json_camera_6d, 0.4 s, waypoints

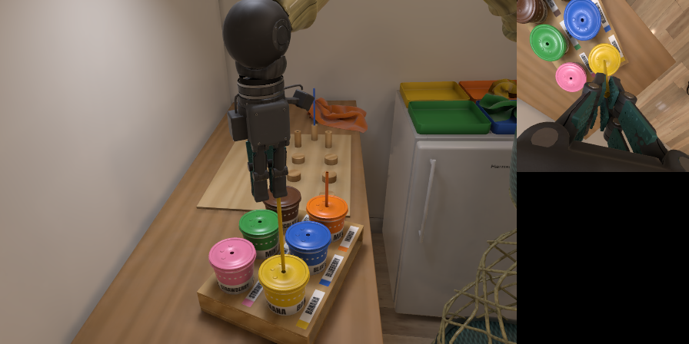R 16 23 603, 8 86 50, 26 46 -85, 5. Camera 1438, -8 -87 -49
{"arm": {"position": [0.016, 0.023, 0.603], "rotation": [0.962, -0.196, 0.188, 0.260, 0.463, -0.847], "gripper": 0.005}}

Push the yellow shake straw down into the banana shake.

{"arm": {"position": [0.017, 0.028, 0.606], "rotation": [0.962, -0.195, 0.189, 0.260, 0.462, -0.848], "gripper": 0.000}}
